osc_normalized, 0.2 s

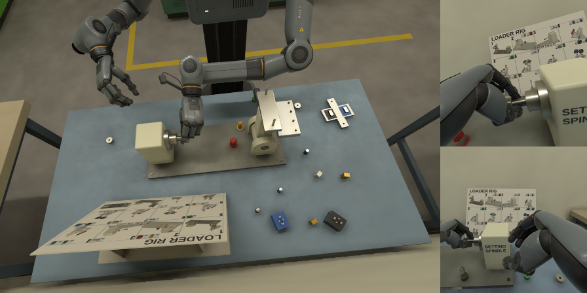R 399 -351 193, 40 54 -74, 91 -33 26, 29, tips 17 24 124, 26 69 125, 6 70 125, -13 40 66. L 531 -195 116, 45 -34 -83, -89 -27 -37, 2, tips 17 -33 123, 24 -58 125, 6 -45 64, -14 -42 57. Base. Camera 852 -72 752, -40 -1 -92, 9 99 -5

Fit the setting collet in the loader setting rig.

[0.000, 0.000, 0.000, 0.000, 0.000, 0.000, 0.40, 0.000, 0.000, 0.000, 0.000, 0.000, 0.000, 0.000, 0.000, 0.000, 0.000, 0.000, 0.000, -0.002, -0.016, 0.002, 0.000, 0.000, 0.000, 1.00, 0.000, 0.000, 0.000, 0.000, 0.000, 0.000, 0.000, 0.000, 0.000, 0.000, 0.000, 0.000, 0.000, 0.000, 0.000]
